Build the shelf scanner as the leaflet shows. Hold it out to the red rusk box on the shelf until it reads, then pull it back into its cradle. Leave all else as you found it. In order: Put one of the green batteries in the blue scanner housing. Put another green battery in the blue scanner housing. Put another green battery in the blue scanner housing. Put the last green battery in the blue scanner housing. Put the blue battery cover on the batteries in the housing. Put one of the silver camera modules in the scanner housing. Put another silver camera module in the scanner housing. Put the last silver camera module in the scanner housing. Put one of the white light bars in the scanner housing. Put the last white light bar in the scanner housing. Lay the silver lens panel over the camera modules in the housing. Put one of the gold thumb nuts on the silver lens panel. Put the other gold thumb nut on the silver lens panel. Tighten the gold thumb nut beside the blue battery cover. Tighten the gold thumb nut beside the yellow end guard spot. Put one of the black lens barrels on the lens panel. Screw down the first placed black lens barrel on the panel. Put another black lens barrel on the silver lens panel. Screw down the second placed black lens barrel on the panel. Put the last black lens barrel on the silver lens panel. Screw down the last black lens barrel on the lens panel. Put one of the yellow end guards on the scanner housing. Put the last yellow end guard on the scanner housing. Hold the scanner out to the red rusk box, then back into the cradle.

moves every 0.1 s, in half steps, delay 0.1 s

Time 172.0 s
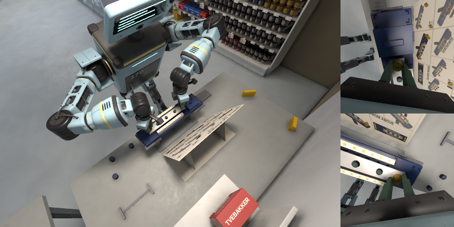C556 R461677346500600500472500404025e387628328 L504678382500600500534500406025e548603441

R500500500500506500500 L500500503500506500500
R500502500500546500500 L499500502500546500500
R500502500500588500500 L499502502500588500500
R500504500500608500500e497494500 L499502502500608500500
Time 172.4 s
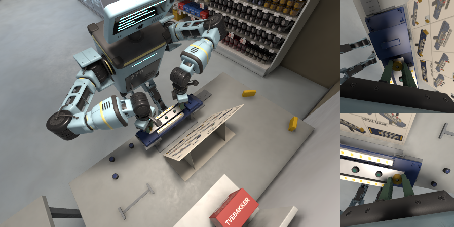C556 R461677346500600500450500413024e387629328 L504678382500600500511500401025e548603441

R500504500500610500500 L499502502501610498500
R500504500500610500500 L500502500501610498500
R500504500500610500500e499494502 L500502500503612500500e506518499
R500504500500612500500 L500502500503612500500
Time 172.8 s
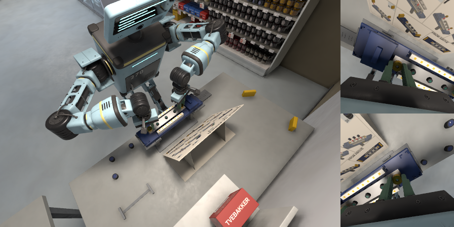C556 R461677346500600500402500478024e386628328 L504678382500600500434500424024e551609441

R500504500499612502500 L500502500501612498500
R500504500500610503500 L500502500501612498500
R500504500502610501500e500494500 L500502500501610498500e504514495
R500504500500612500500 L498502499501610498500
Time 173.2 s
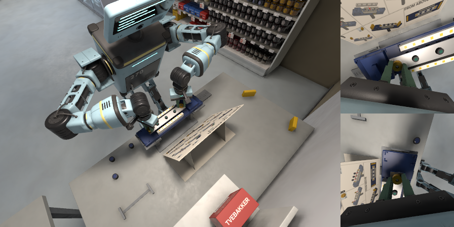C556 R461677346500600500418500557024e386627328 L504678382500600500400500498024e552613441

R500504500500612500500 L498502499501612498500
R500504500500610500500e497494500 L498502499501612498500
R500504500500610500500 L498502499501610498500
R500504500502612501500 L497504500501612498500e501510498
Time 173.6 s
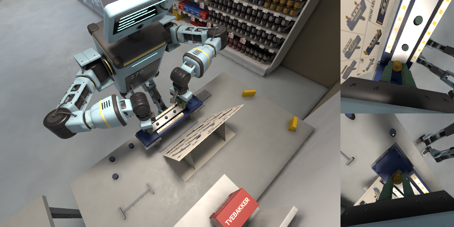C556 R461677346500600500487500599024e386625328 L504678382500600500431500573024e553616441

R500504500502612501500 L497504500501612498500
R500504500500610500500 L497504500503610500500
R500504500500612500500e497494500 L497504500503612500500
R500504500502612501500 L497504500503612500500
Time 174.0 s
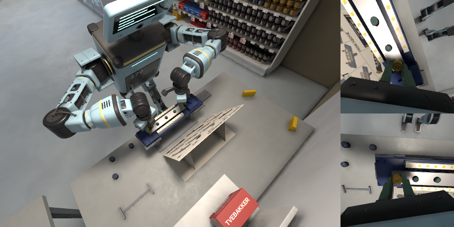C556 R461677346500600500564500577024e386625328 L504678382500600500507500600024e553619441

R500504500502614501500 L496504502503612500500
R500504500500616500500e500494500 L496504502503614500500e500510497
R500504500499614502500 L499502502502616501500
R500502500502612501500 L500502500500616500500
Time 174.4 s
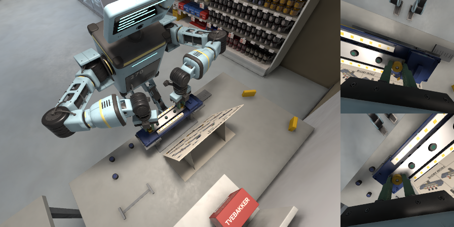C556 R461677346500600500600500504026e386623328 L504679382500600500578500563027e553621440

R498502499502612501500e499490502 L500502497500614500500
R498502499500614500500 L498502499501612498500
R498502499499608502500 L496502499501606498500
R498502499500568500500 L496502499502570501500
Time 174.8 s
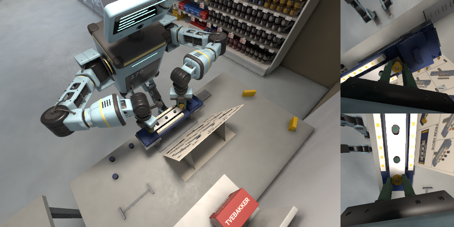C556 R461678347500600500570500429026e386622329 L505679382501600500599499485026e554623440

R500500500500524500500
hold
L497500500500500500500
R500500500500502500521 L497500500500500500511
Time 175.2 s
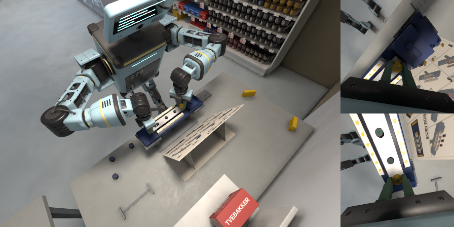C556 R461678346500600500555500417024e386622329 L504679382500600500593500464025e554624440

hold
hold
hold
R500496500 L500496500
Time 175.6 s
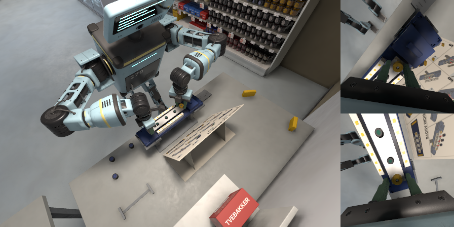C556 R461678346500600500555500416046e386622329 L504679382500600500593500464036e554624440

R500474500 L500474500e497480500
R495454493500494500500 L503452503500492500500e497468503
R470458470500466500500 L524454515498462499500e514472524
R441474446500434500500 L547468528500428500500e527476543
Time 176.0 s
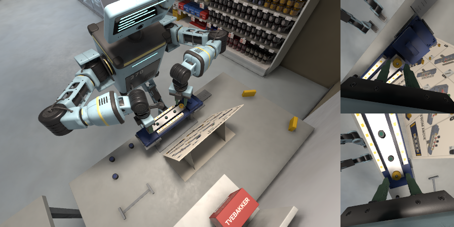C556 R460671345500600500559500419046e386619329 L505672383500600500595500470036e554621440

R430498434500420500500 L556480533499414502500
R430524434500416500500 L556492536500412500500
R435540438500414500500 L556496536500414500500
R436546439500414500500e439524517 L557496534500414500500
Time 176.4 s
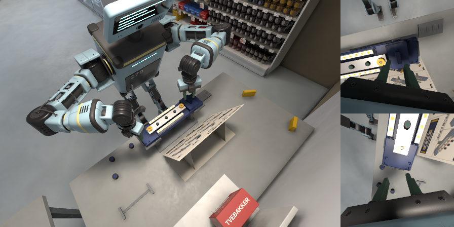C556 R445673331500600500594500466046e370623331 L517668390500600500595500532036e560617451

R435550441499416502500e445520519 L557496534500414500500e522490558
R436552442497416500500e449522520 L554496535500414500500e519488555
R436556442500416500500e455522520 L554496535500414500500e516492552
R439558442500414500500e461520519 L556496533500414500500e516498555
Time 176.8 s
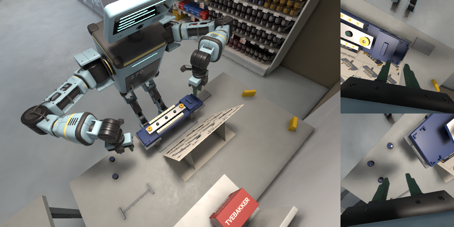C556 R431684319500600500596500528046e358628335 L529668398500600500556500583036e565615463

R439558442500414500500e465518517 L557496534500414500500e515496554
R439556442498416499500 L556496536500414500500
R436556442498416499500 L554496535500414500500
R443560447500424500500 L557496534500410500500
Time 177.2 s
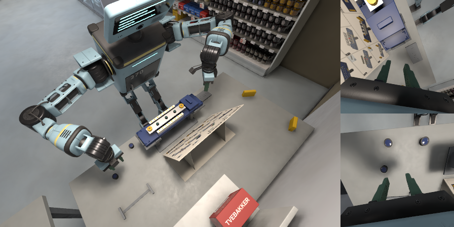C556 R418696306500600500560500580046e350632339 L541667405500600500494500600036e569615475

R453562456500436500500 L560496537498406499500e506498552
R470554473499456502500 L562496538498406499500e503494552
R486542489497478500500 L562496538500406500500
R495526496 L559496539500406500500
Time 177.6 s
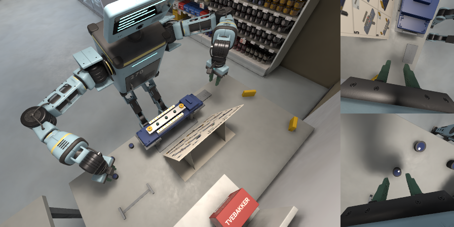C556 R409709298500600500524500597046e348635340 L554666413500600500431500572036e570615487

L560496537500404500500
R500500500500500500500 L562496538498404499500
L562496538498406499500e497498541
L562496538500406500500
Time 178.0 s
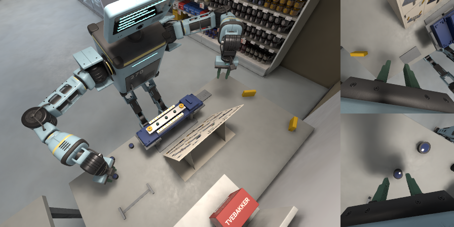C556 R409711298500600500522500597046e348636340 L567665422500600500400500509036e571616497

L562496538500406500500
L562500538501406498500
L560500537501406498500
L559500539498404499500e495502527
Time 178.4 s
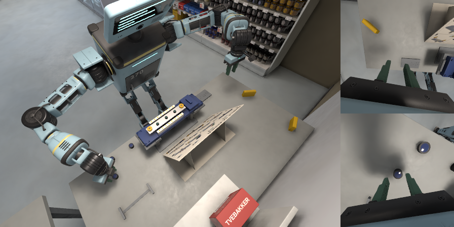C556 R409711298500600500522500597046e348636340 L579665429500600500414500449036e570617505

L560498537498404499500e495500525
L559498536498412499500e496502520
L551500532500420500500
L541500526500436500500
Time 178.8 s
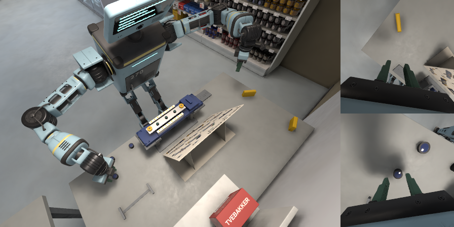C556 R409711298500600500522500597046e348636340 L593664438500600500475500403036e569618510

L529500519501456498500
L515500510501474498500
L506500502
hold
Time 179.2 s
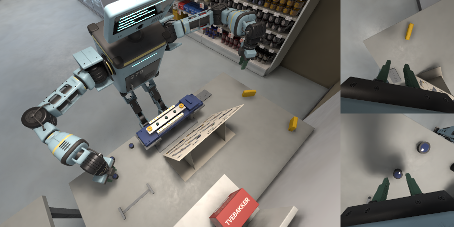C556 R409711298500600500522500597046e348636340 L598664441500600500504500400036e569619511

hold
R502526501
R503548503
R503548503
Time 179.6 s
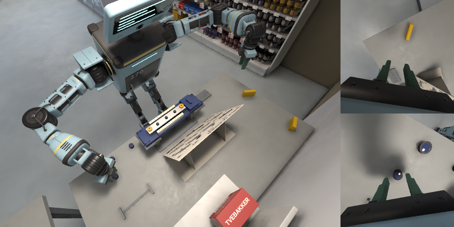C556 R409714298500600500522500597046e349637340 L598664441500600500504500400036e569619511

R502534501
R499518502
hold
R500500500
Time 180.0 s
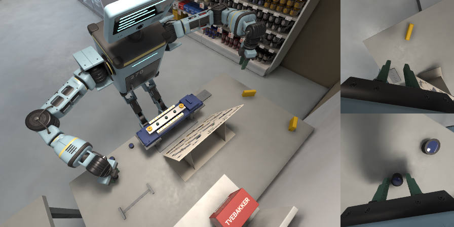C556 R410720298500600500522500597046e350639339 L598664441500600500504500400036e569619511

hold
R500500500500500500460
R500500500500500500460
R500500500500500500463
hold
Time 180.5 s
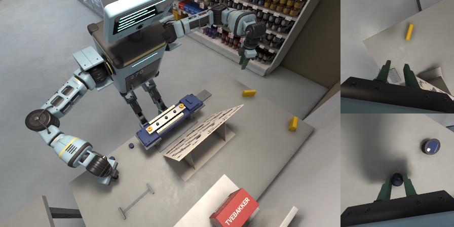C556 R410720298500600500522500597029e350639339 L598664441500600500504500400036e569619511

R500496500
R500478500
R503456503500494500500
R523432519500464500500
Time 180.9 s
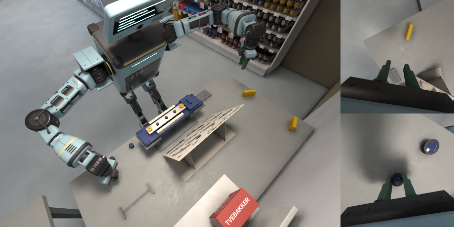C556 R410719298500600500522500597029e350638339 L598664441500600500504500400036e569619511

R543418539500432500500e503474497
R557424550500412500500
R561436555502402501500
R562442557502400501500
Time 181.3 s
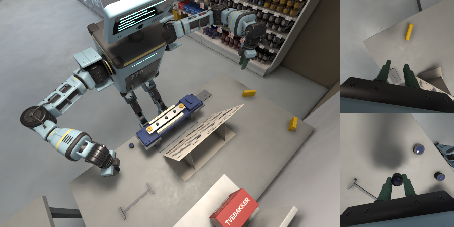C556 R417703305500600499479501598029e350634339 L598664441500600500504500400036e569619511

R563442555503400500500
R562442557503400500500
R562442557500400500500e538476482
R562442557500398500500e544472482
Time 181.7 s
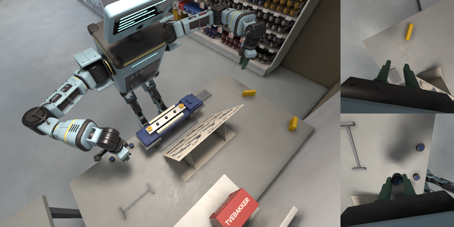C556 R431690317500600500417500556029e356631336 L598664441500600500504500400036e569619511

R562442557502398501500e552472481
R562446557503400500500
R565444556501400498500 L500500500
R564450558500400500500
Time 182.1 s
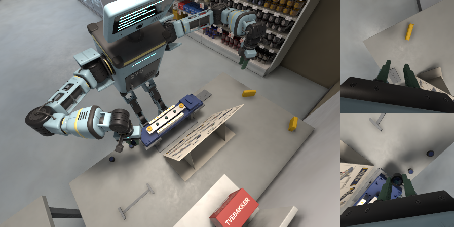C556 R444677330500600500401500483029e368625332 L598664441500600500504500400036e569618511

R565456559500400500500e573476488
R567468561500400500500e577476491
R570478563501400498500e582482495
R565494559501410498500
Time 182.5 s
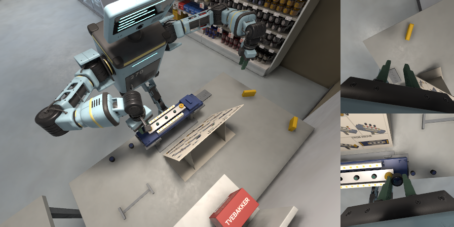C556 R458668343500600499440499420029e383621329 L598665441500600501504501400036e569619511

R556512552501424498500
R537526533500450500500
R517530517500476500500
R503520505500492500500
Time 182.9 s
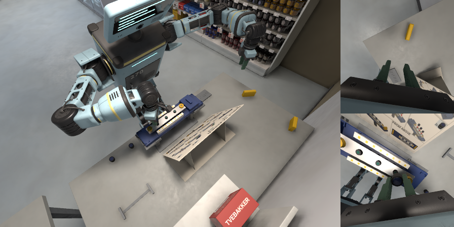C556 R470669353500600500489500401029e398621329 L598664441500600500504500400036e569619511

R500508500
R500500500
R500500500
hold
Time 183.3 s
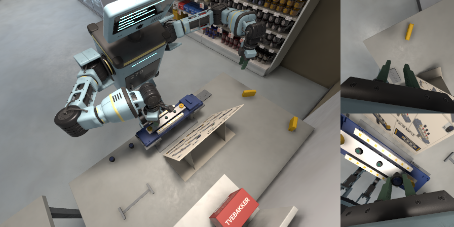C556 R471672354500600500496500400029e399623329 L598664441500600500504500400036e569619511

R497506500
R495512503
R499514502
R503514500
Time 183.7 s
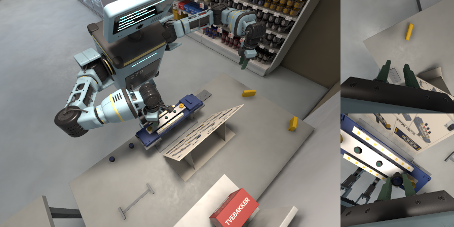C556 R470674355500600500496500400029e398623329 L598664441500600500504500400036e569619511

R503514500
R500510500
R498506499
hold
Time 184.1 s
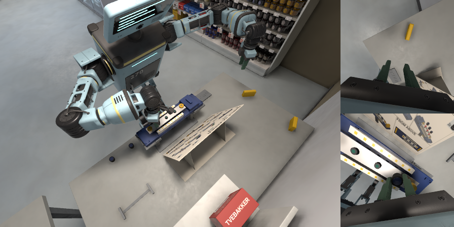C556 R471676354500600500495500400029e399625328 L598664441500600500504500400036e569619511

hold
hold
R500502500500546500500e497490500
R500502500500594500500
R500502500500612500500
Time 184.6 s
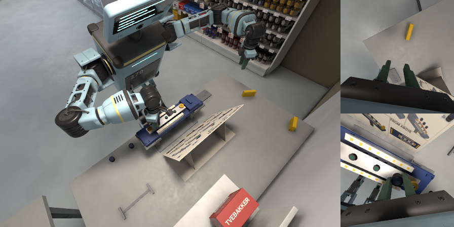C556 R471676354500600500472500404029e398624328 L598664441500600500504500400036e569619511

R500502500502614501500
R498502499502614501500e499488502
R498502499500614500500
R498502499500614500500
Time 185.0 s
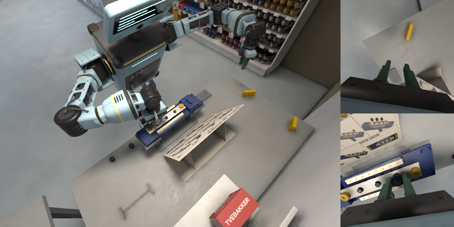C556 R471676354500600500409500458029e398622329 L598664441500600500504500400036e569619511

R498502499500614500500
R498502499502614501500e499488502
R498502499502614501500
R498502499499614502500
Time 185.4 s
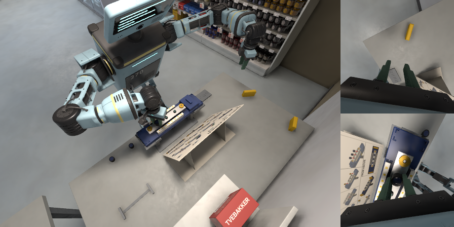C556 R471676354500600500409500541029e398620329 L598664441500600500504500400036e569619511

R498502499500614503500
R498502499502614501500e503490503
R497502500502614501500
R497502500502612501500
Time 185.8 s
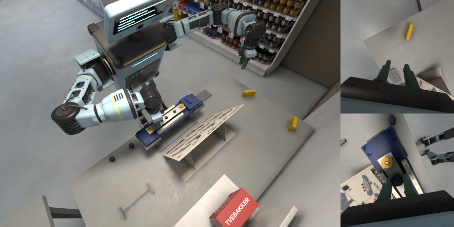C556 R471676354501600500471500596029e398619329 L598664441500600500504500400036e569619511

R497502500502614501500e502490501
R497502500502614501500
R497502500502614501500
R497502500502614501500e502486504
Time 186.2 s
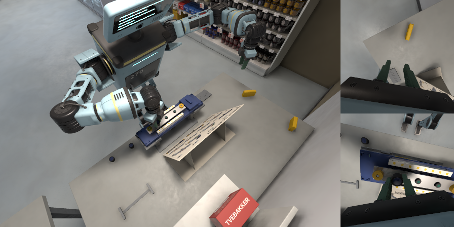C556 R471676354501600499553500585029e398616330 L598664441500600500504500400036e569618511

R499502502502612501500
R499502502502612501500
R499502502502614501500e499490502
R499502502503614500500
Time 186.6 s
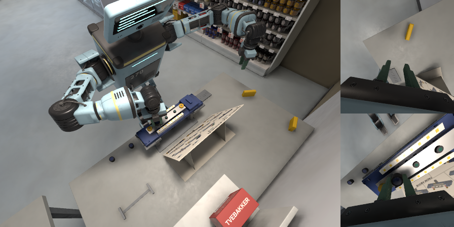C556 R471677354500600499599500516029e398614330 L598664441500600500504500400036e569619511

R499502502502614501500e497484503
R499502502502614501500
R499502502502606501500
R499500502502566501500
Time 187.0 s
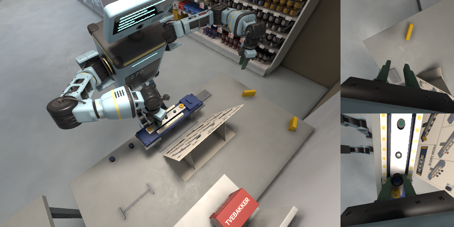C556 R471677354500600500577500436029e398611331 L598664441500600500504500400036e569619511

hold
R500500500500504500500
hold
hold
R500500500500474500510
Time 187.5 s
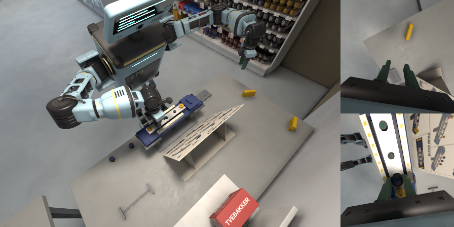C556 R471677354500600500563500422029e398610331 L598664441500600500504500400036e569619511

R500498500500446500500
R500498500500418500500e498504499
R500500500500396500500
R500500500500386500500
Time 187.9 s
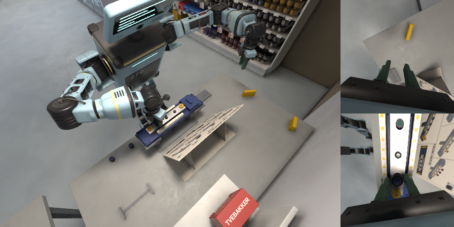C556 R471676354500600500587500451039e398611331 L598664441500600500504500400036e569619511

R500500500500382500500e498514496
R500500500500382500500
R500500500500382500500
R500502500501382498500e497512497
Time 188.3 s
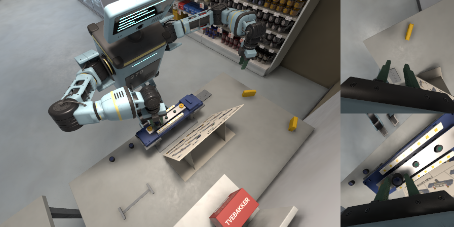C556 R471676354500600500594500535039e398614330 L598664441500600500504500400036e569619511

R500500500501382498500
R500500500500384500500
R500500500500384500500e501508498
R500500500500382500500
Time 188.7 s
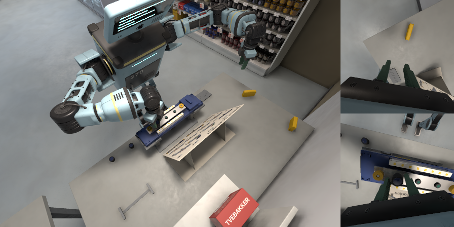C556 R471676354500600500533500594039e398617329 L598664441500600500504500400036e569619511

R500500500498382499500
R500502500501384498500e497510497
R500500500501384498500
R500498500500382500500
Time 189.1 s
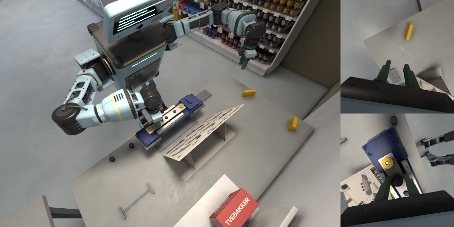C556 R471677354500600500448500586039e398619329 L598664441500600500504500400036e569619511

R500498500500382500500e503504500
R500502500500382500500
R500500500500382500500
R500500500500382500500e498506499
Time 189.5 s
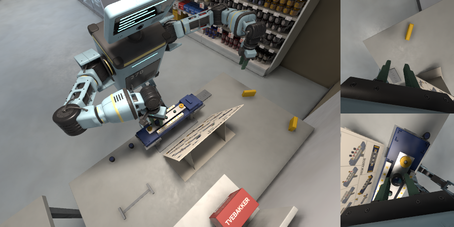C556 R471676354500600500401500514039e398621329 L598664441500600500504500400036e569619511

R500500500501384498500
R500502500501384498500
R500502500500390500500
R500500500500432500500
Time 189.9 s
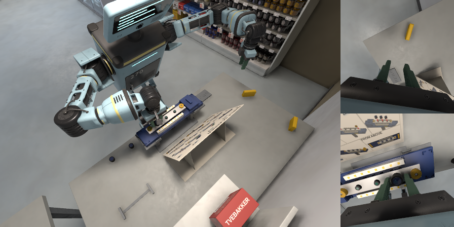C556 R471676354500600500426500433039e398623329 L598664441500600500504500400036e569618511

R500500500500476500500
hold
hold
R500500500500500500462
